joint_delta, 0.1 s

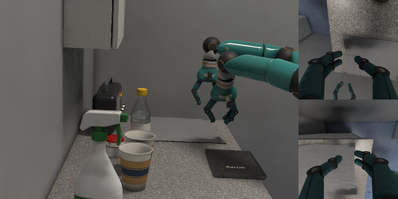R joints 111 99 -80 71 -76 93 -4, 509 -564 84, 4 1 -100, -100 -4 -4, 29, tips 0 -24 145, 12 23 147, -12 23 147. L joints 142 -2 -98 32 -41 69 64, 492 -305 89, -3 -39 -92, 99 9 -7, 29, tips 0 24 145, 12 -23 147, -12 -23 147. Torso joints 378. Camera 783 1168 503, -2 -97 -24, -100 1 5

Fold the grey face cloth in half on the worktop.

R455507490528511443512501t500500500i500500500m500500500 L489465469489480505536501t500500500i500500500m500500500
